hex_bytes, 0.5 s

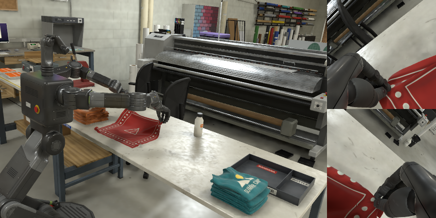R 30 678 1815, 6 100 6, 65 -9 75, 0, tips 14 40 125, 19 52 126, 2 49 126, -13 47 122, -28 49 110. L -216 678 2039, 6 100 7, -65 10 -75, 0, tips 13 -47 123, 23 -47 125, 2 -48 126, -12 -47 122, -27 -49 109. Base. Camera 778, 2 31 95, 100 -6 0

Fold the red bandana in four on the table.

7FE7E77D67EB804802FFF8008008008008008008008008008008008008008008007FA81D7D380C7FF7FFFE7800800800800800800800800800800800800800800800800800800
